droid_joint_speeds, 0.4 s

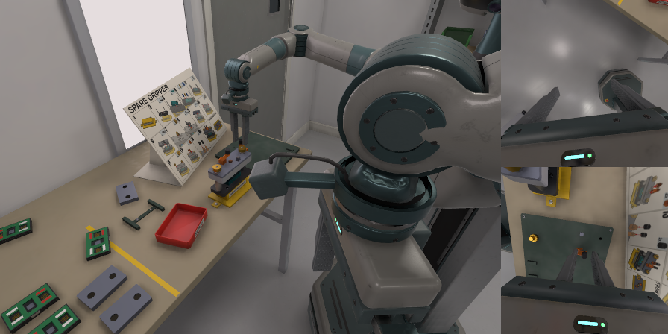R joints 101 55 -104 106 -85 83 -4, 581 -335 67, 0 0 -100, 81 -58 0, 34. L joints -14 124 24 113 123 -83 32, 462 428 276, 0 0 -100, 0 -100 0, 128. Torso joints 604. Base. Camera 563 588 604, -2 -81 -59, -100 3 -1

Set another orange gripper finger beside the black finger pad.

[0.10, -0.08, 0.07, -0.02, 0.11, 0.12, 0.06, 0.73, 0.00, 0.00, 0.00, 0.00, 0.00, 0.00, 0.00, 0.00, 0.000, 0.000, 0.000, 0.000]
